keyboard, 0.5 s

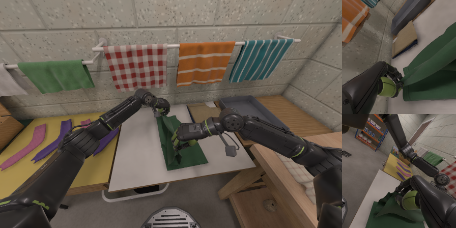R 35 427 244, -30 96 0, -95 -29 4, 0, tips 19 49 121, 25 59 126, 4 54 125, -13 52 122, -28 52 109. L -49 505 523, -10 97 21, -86 3 -52, 0, tips 19 -45 122, 23 -59 126, 4 -58 125, -12 -53 122, -27 -55 109. Base. Head -1 44. Camera 592, 0 70 72, 100 0 0

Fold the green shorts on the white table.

R> a36 f5 s2 q1 L> a3
